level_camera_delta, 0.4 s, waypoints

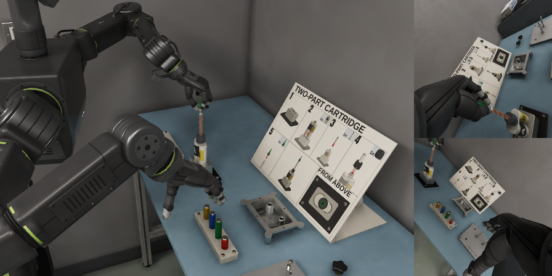R -32 489 601, 0 100 0, 85 0 53, 81, tips 13 -10 103, 18 89 104, 3 90 105, -11 90 102, -24 88 86. L -22 534 1101, 12 99 5, -97 11 20, 1, tips 13 -32 104, 19 -43 104, 5 -49 105, -9 -36 47, -18 -36 43. Camera 772, 0 50 87, 100 0 0

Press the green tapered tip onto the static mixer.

R500500500500501500500t500500500 L498502499501500494499t495491496i500499500m500513493r501501501l501501500
